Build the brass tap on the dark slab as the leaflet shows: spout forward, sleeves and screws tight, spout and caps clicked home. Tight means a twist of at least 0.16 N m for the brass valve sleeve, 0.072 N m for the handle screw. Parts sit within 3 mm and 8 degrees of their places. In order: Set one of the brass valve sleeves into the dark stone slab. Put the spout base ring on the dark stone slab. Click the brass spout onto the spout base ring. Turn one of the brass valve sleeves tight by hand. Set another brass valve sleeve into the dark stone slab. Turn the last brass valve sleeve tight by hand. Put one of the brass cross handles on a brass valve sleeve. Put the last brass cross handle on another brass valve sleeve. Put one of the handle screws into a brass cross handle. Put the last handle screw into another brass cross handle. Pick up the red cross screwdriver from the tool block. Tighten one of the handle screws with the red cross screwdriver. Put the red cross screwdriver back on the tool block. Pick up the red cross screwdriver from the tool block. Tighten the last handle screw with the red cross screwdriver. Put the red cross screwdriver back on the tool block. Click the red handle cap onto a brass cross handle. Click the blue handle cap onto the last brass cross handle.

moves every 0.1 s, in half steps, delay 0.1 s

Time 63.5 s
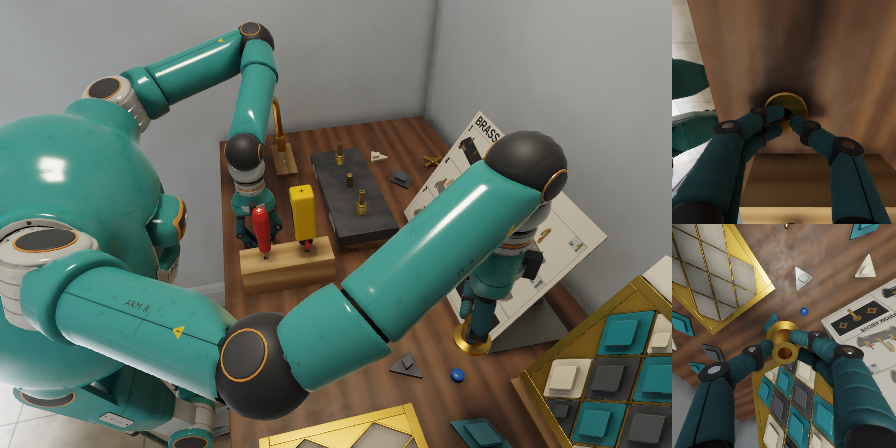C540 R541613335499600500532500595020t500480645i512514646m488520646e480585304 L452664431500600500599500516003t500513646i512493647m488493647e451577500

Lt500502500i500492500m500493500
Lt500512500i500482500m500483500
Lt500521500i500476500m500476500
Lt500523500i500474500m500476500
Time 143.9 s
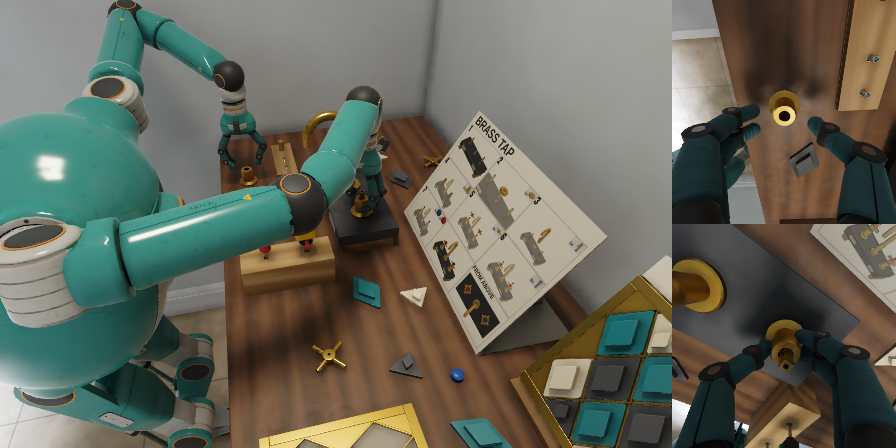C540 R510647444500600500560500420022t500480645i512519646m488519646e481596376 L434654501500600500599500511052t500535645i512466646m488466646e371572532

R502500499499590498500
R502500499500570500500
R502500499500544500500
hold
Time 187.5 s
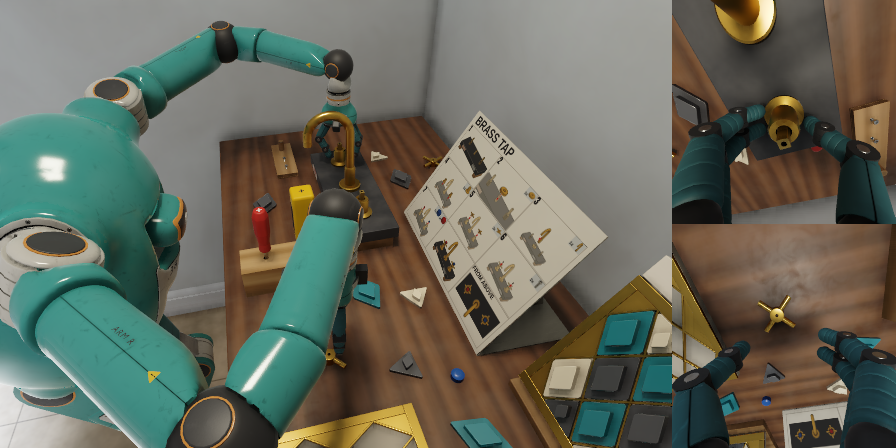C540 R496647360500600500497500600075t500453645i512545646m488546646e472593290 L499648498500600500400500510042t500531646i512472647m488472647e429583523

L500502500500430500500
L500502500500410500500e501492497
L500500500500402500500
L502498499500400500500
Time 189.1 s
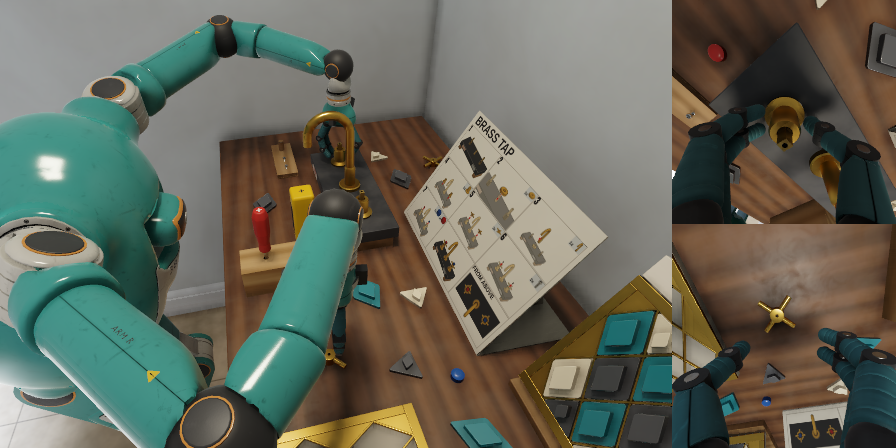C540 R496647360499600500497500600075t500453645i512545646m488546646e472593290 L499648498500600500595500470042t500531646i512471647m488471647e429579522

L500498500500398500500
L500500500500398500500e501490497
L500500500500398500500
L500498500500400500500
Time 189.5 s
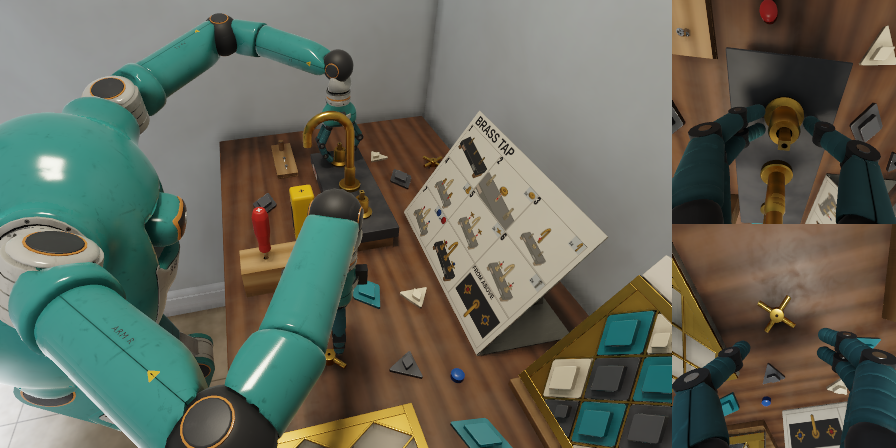C540 R496647360500600500497500600075t500453645i512545646m488546646e472593290 L499648498500600500589500545042t500531646i512471647m488471647e429578522

L500498500500400500500
L500500500500398500500
L500500500500398500500e501490497
L502500499500398500500
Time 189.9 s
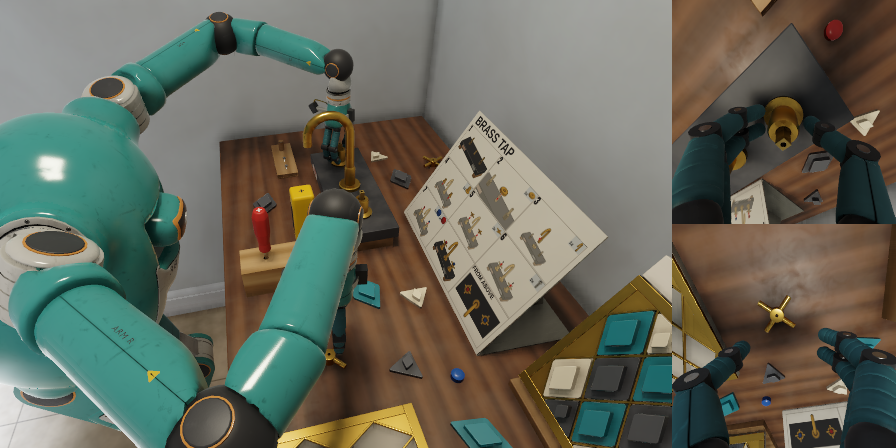C540 R496647360500600500497500600075t500453645i512545646m488546646e472593290 L499648498500600500534500594042t500531646i512471647m488471647e429577522

L499500498500398500500
L497500499499398498500
L498502501499398498500
L501500502500402500500
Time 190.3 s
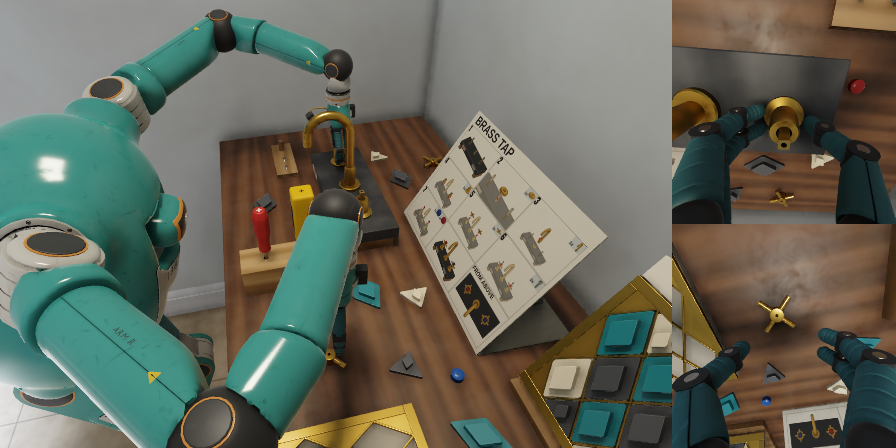C540 R496647360500600500497500600075t500453645i512545646m488546646e472593290 L499648498501600500458500591042t500531646i512471647m488471647e429576522

L501500502500420500500e502490496
Re498494501 L501500502500442500500
L498500501498470501500
hold
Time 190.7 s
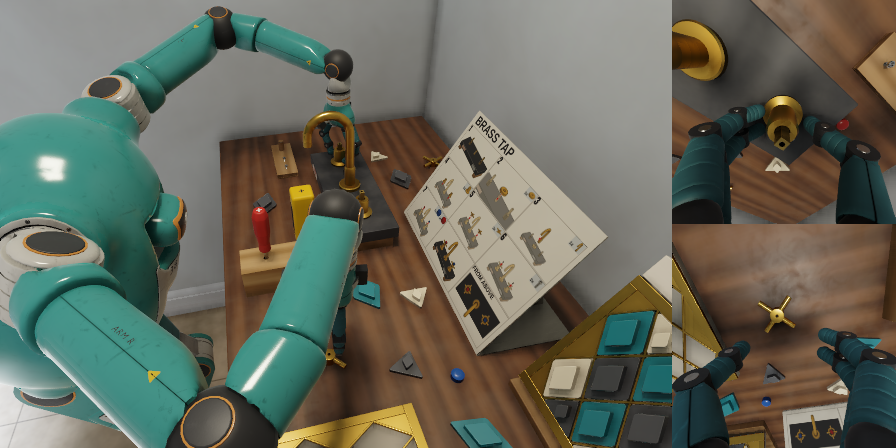C540 R496646360500600500497500600075t500453645i512545646m488546646e471592290 L499647498501600500423500564042t500531646i512471647m488471647e429573521

hold
L502498499502500499500
L500498500
L500500500500500500500
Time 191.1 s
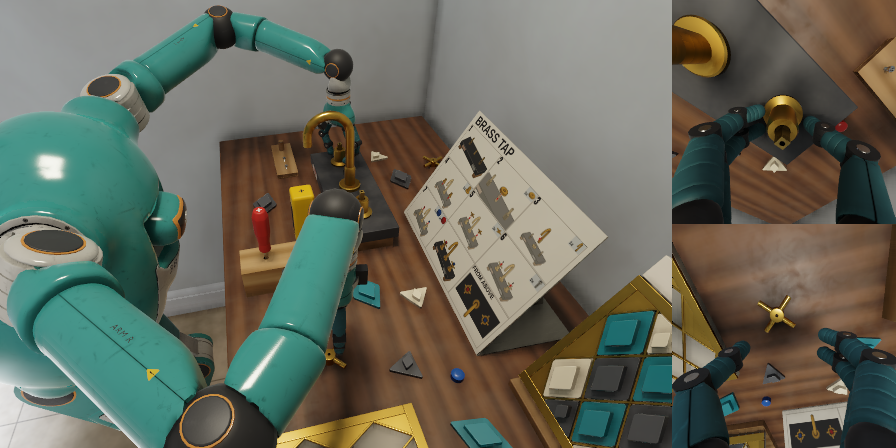C540 R496647360500600500497500600075t500453645i512545646m488546646e471592290 L499648498500600500423500563042t500531646i512471647m488471647e429574521

Lt500495500i500505500m500504500
Lm500505500
Lt500494500i500505500m500505500
Lt500494500i500505500m500505500
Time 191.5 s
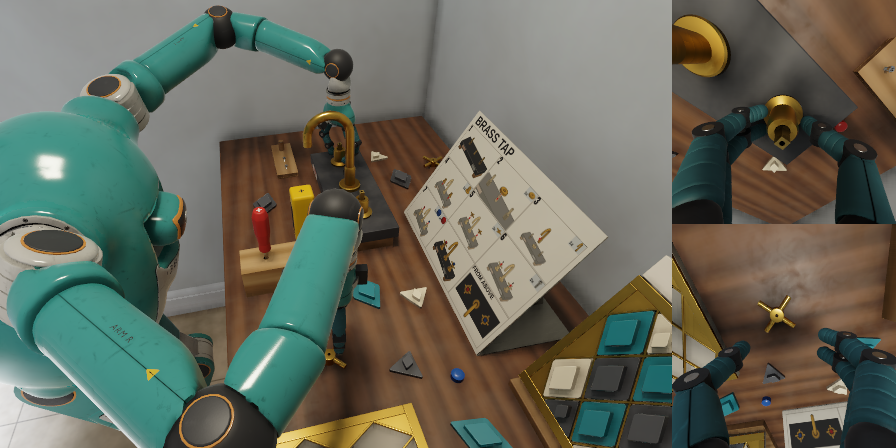C540 R496647360500600500497500600075t500453645i512545646m488546646e471592290 L499648498500600500423500563033t500526646i512476647m488476647e429574521

Lt500494500i500505500m500505500
Lt500494500i500505500m500505500
Lt500499500i500502500m500505500
Lt500496499i500503499m500502500
Lt500490496i500508497m500506498
Lt500483493i500513496m500511496
L500500500500504500500t500481492i500514495m500513495
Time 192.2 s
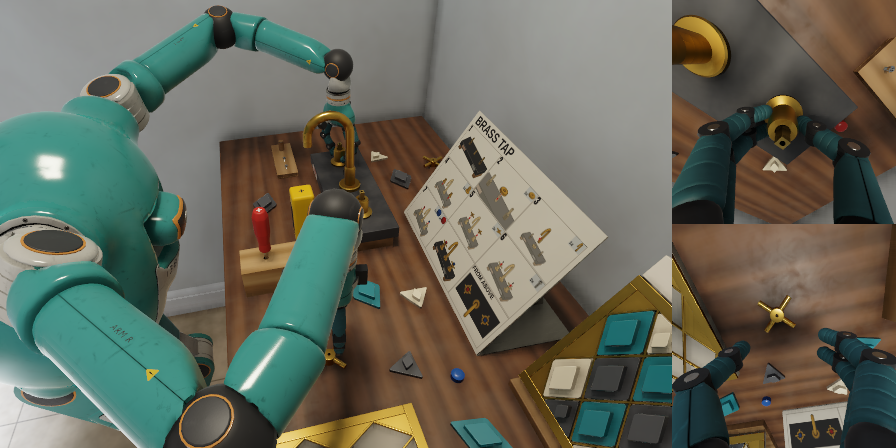C540 R496647360500600500497500600075t500453645i512545646m488546646e471592290 L499648498500600500423500564024t500521646i512480647m488480647e429574521

L500500500500522500500t500482493
L500498500500544500500
L500498500500570500500
L499498498500590500500
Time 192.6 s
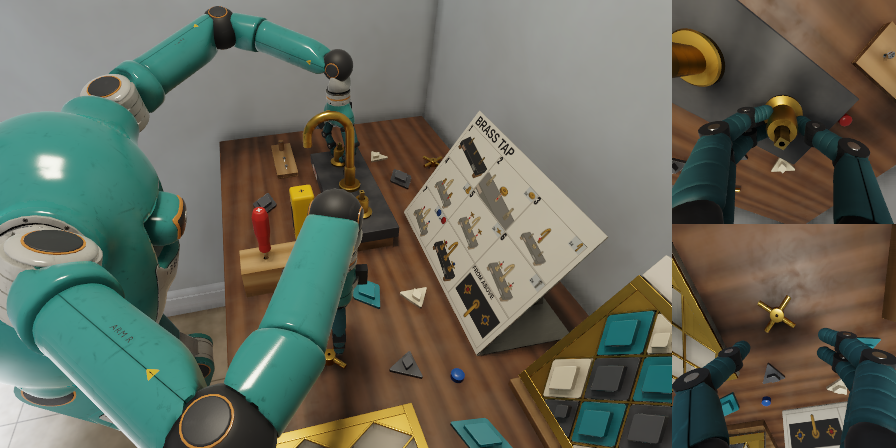C540 R496647360500600500497500600075t500453645i512545646m488546646e471592290 L499648498500600500440500580022t500520645i512480646m488481646e429575521

L499498498500598500500
L499498498500602500500
L497498499501602502500
L497498499501602502500
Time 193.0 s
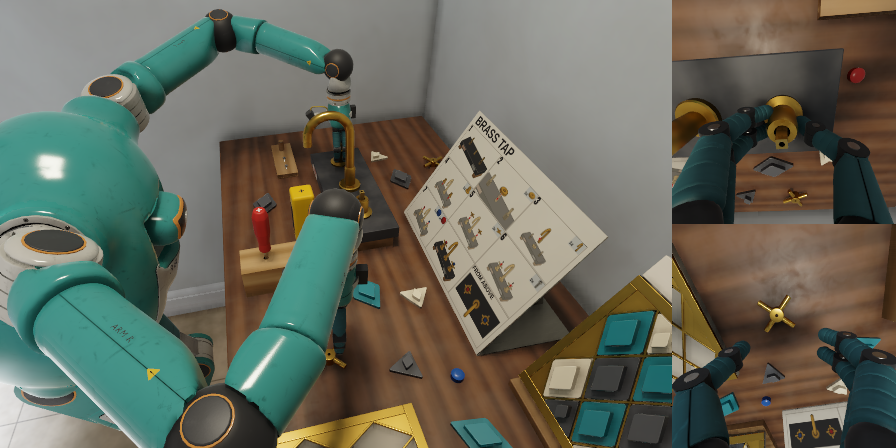C540 R496647360500600500497500600075t500453645i512545646m488546646e471592290 L499648498500600500510500600022t500520645i512480646m488481646e429577522

L496498498500602500500
L496498498500602500500
L496498498500602500500e498500501
L495498499500602500500
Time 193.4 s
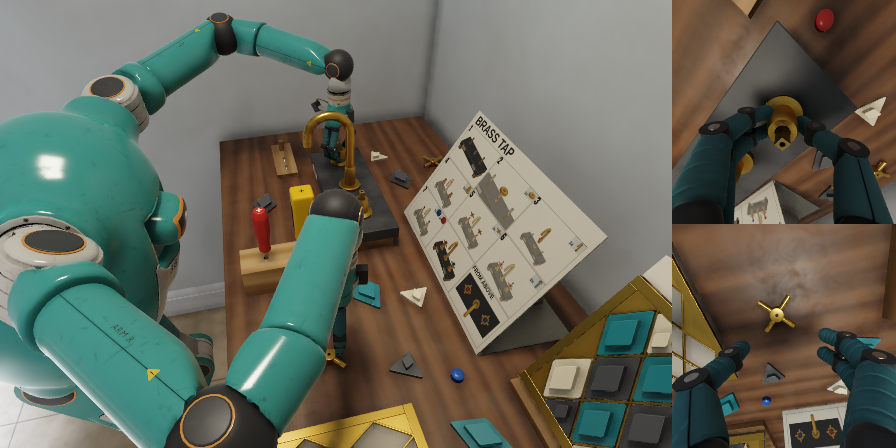C540 R496647360499600500497500600075t500453645i512545646m488546646e471592290 L499648498500600500576500565022t500520645i512481646m488481646e429578522

L496500500500602500500
L496500500501602502500
L494498501503602501500
L494498501500602500500e497500502
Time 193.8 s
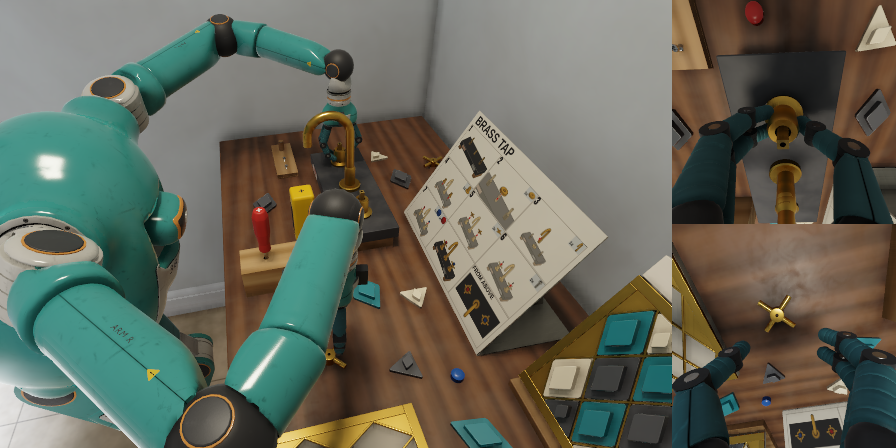C540 R496647360500600500497500600075t500453645i512545646m488546646e471592290 L499648498500600500600500493022t500520645i512481646m488481646e429580522

L497500502500602500500
L497500502501602502500
L497498502501602502500
L497500502500602500500
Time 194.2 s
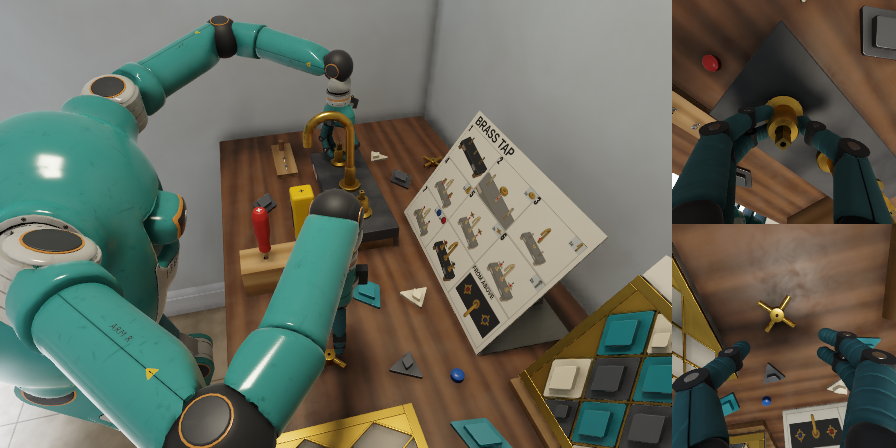C540 R496647360499600500497500600075t500453645i512545646m488546646e471592290 L499648498500600500567500426022t500520646i512481646m488482646e429580522

L497500502500602500500e497498502
L498500504502600499500
L499500503502600499500
L499500503500602500500
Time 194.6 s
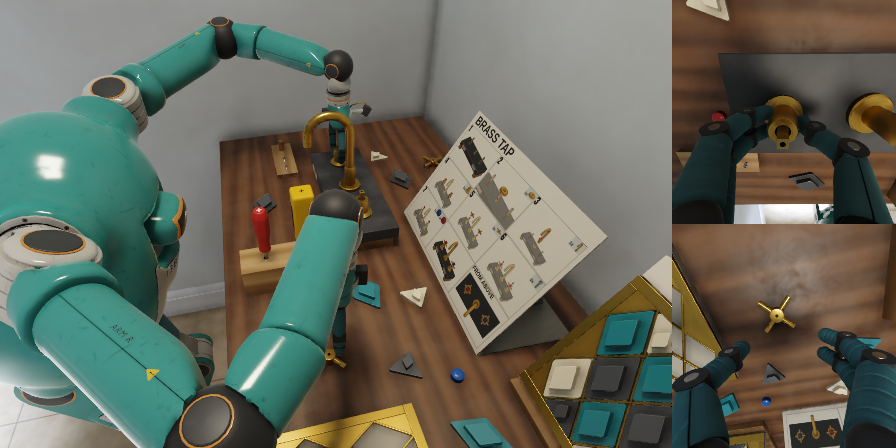C540 R496647360500600500497500600075t500453645i512545646m488546646e471592290 L499648498501600500497500400022t500520646i512481646m488481646e428581523

L499500503501602502500
L499500503501602502500
L501500502500602500500e500500500
L501498502500602500500
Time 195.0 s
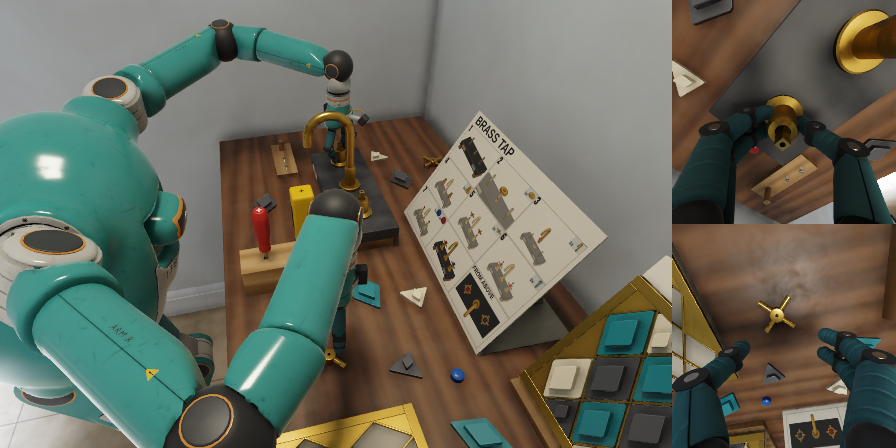C540 R496647360500600500497500600075t500453645i512545646m488546646e471592290 L499649498500600500428500430022t500520646i512481646m488481646e429582523

L501500502500602500500
L501500502500598500500
L501500502500580500500
L502500499500558500500
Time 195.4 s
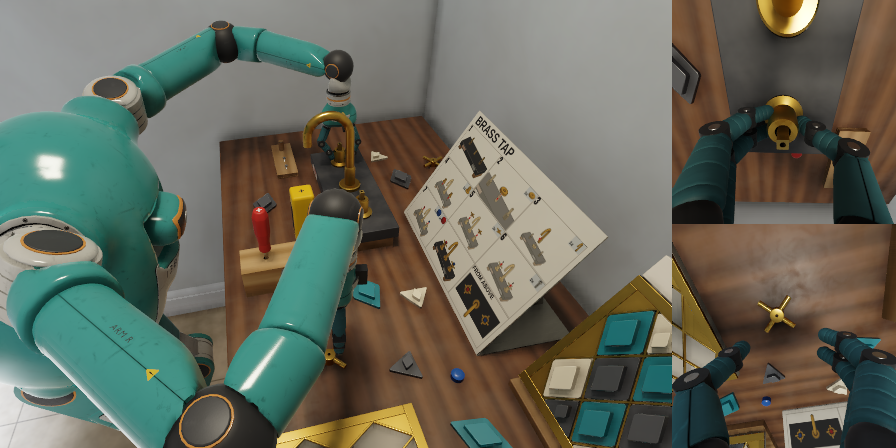C540 R496647360500600500497500600075t500453645i512545646m488546646e471592290 L499649498500600500400500496022t500520646i512481646m488481646e429583523

L502500499500532500500
hold
hold
Lt500486495i500509497m500509497
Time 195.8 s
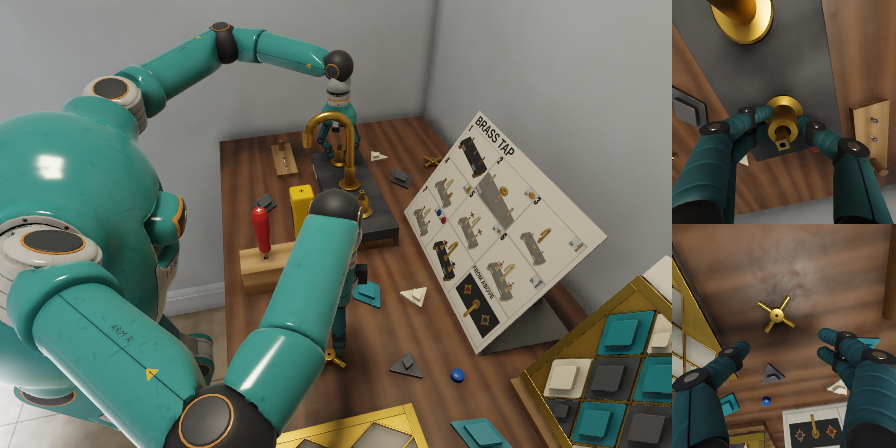C540 R496647360500600500497500600075t500453645i512545646m488546646e471592290 L499649498500600500401500516022t500520646i512481646m488481646e429584523

Lt500495498i500503499m500503499
Lt500501500i500499500m500499500
Lt500502500i500498500m500498500
Lt500503500i500497500m500497500
L500500500t500503500i500496500m500496500
Lt500508499i500493500m500492500
Lt500506499i500494500
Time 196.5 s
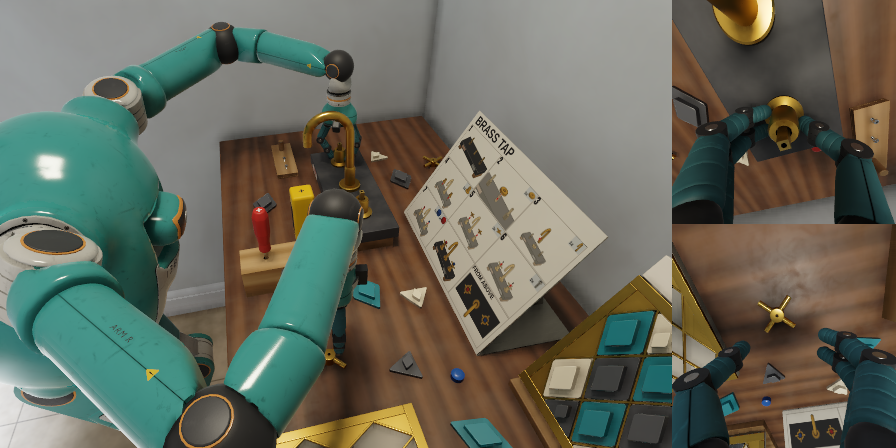C540 R496647360500600500497500600075t500453645i512545646m488546646e471592290 L499648498500600500401500516031t500525646i512477646m488477646e429584523

Lt500504500i500495500
hold
L500500500500496500500
L500500500500478500500
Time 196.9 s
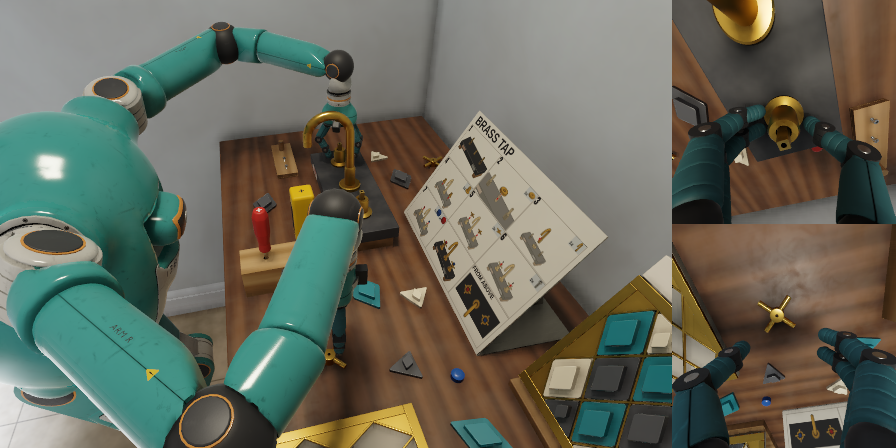C540 R496647360500600500497500600075t500453645i512545646m488546646e471592290 L499648498500600500401500516042t500530645i512471646m488472646e429584523

L501500502500456500500e498494501
L499500503500430500500
L498500501500410500500
L499496498501402497500
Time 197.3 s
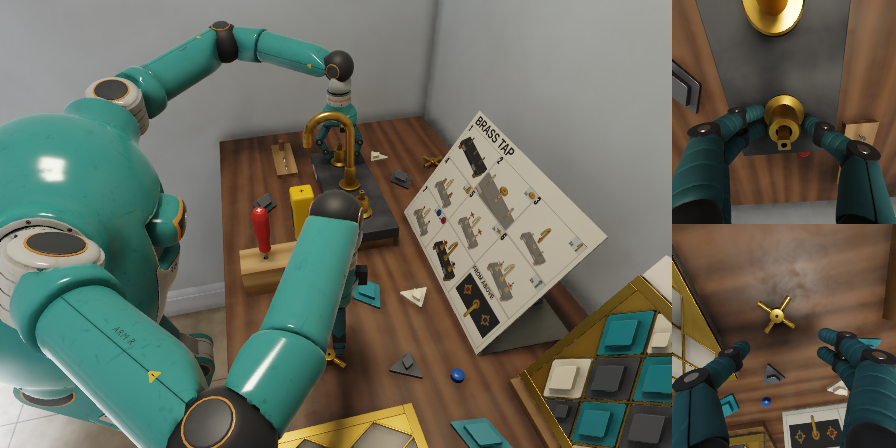C540 R496647360499600500497500600075t500453645i512545646m488546646e472593290 L499649498500600500403500475042t500530646i512471646m488471646e429583523

L499500498500398500500e499490498
L500500500500398500500
L502498499500398500500
L500502500500400500500
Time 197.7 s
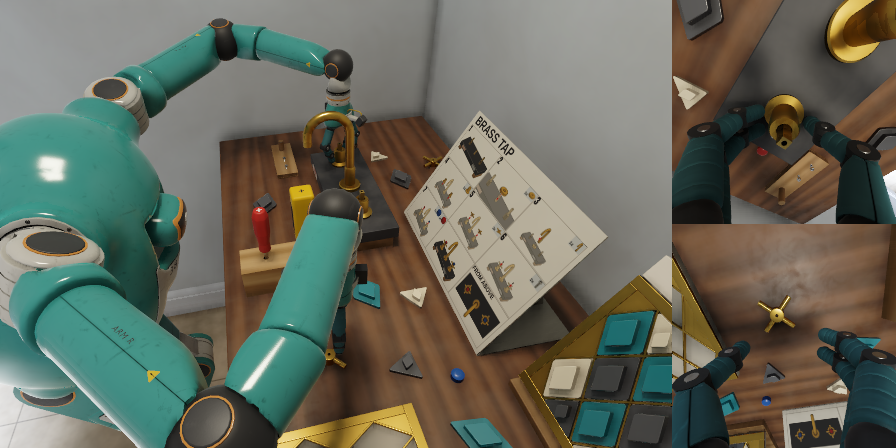C540 R496647360500600500497500600075t500453645i512545646m488546646e472593290 L499648498500600500447500415042t500530646i512471646m488471646e429581523

L500500500500398500500
L500500500500398500500e499492498
L500502500500398500500
L500500500500400500500
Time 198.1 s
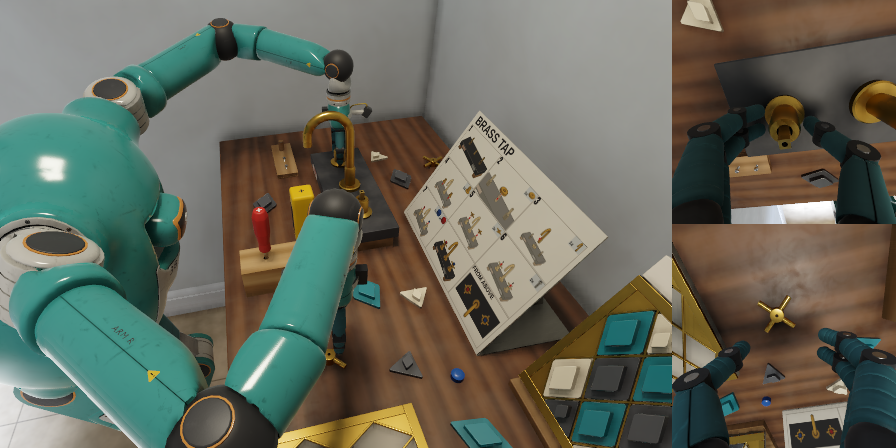C540 R496647360500600500497500600075t500453645i512545646m488546646e471592290 L499648498500600500521500402042t500530646i512471646m488471646e429580523

L500502500500398500500
L501500502499398498500
L500500500499398498500e499490498
L500500500500400500500
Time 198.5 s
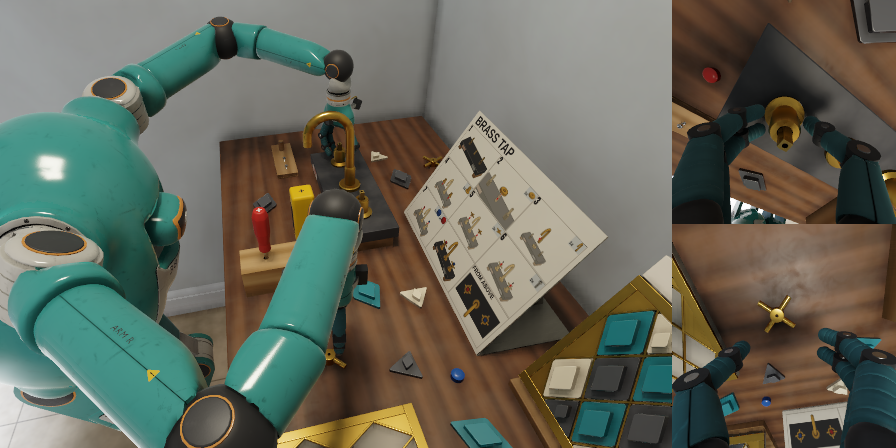C540 R496647360499600500497500600075t500453645i512545646m488546646e471592290 L499649498500600500583500444042t500530646i512471646m488471646e429580523

L502498499500398500500
L499504498498398501500
L500500500500398500500
L500498500500400500500
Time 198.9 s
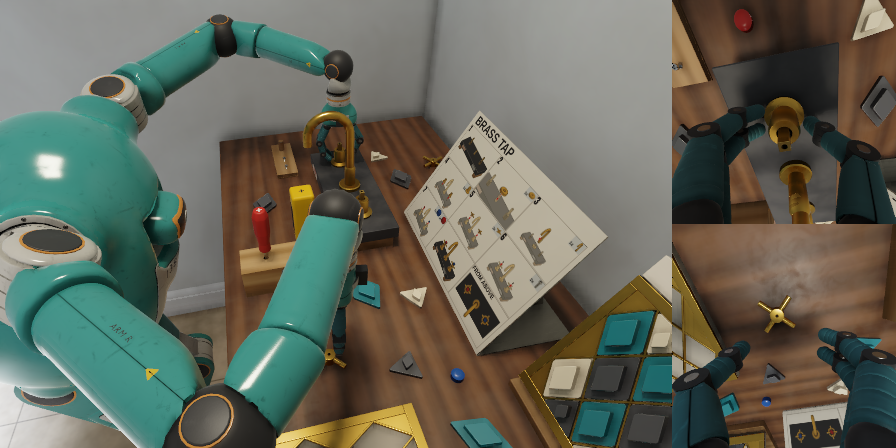C540 R496647360499600500497500600075t500453645i512545646m488546646e471592290 L499649498500600500598500517042t500530646i512471646m488471646e429579522

L500500500500398500500e501490497
L500500500500398500500
L500498500500398500500
L497498499500398500500
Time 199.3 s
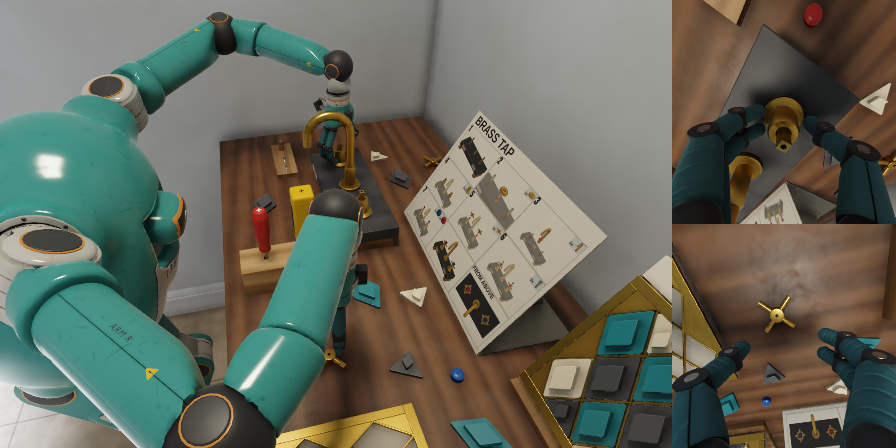C540 R496647360500600500497500600075t500453645i512545646m488546646e471592290 L499648498500600500559500581042t500530646i512471646m488471646e429577522

L500500500500398500500
L500502500500400500500e502490496
L500502500500400500500
L503498501500398500500
